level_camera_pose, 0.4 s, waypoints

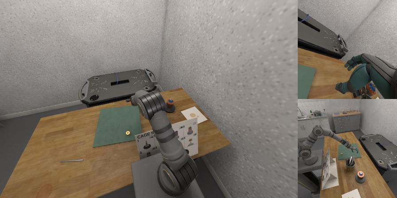R -64 635 609, 0 97 25, 35 -23 91, 47, tips 13 10 104, 20 70 105, 5 70 105. Base. Camera 817, 0 71 71, 100 0 0
R484659402500597525535477591047t500500500i500500500m500500500 B500500500

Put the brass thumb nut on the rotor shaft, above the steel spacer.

R467677366499600509553493584047
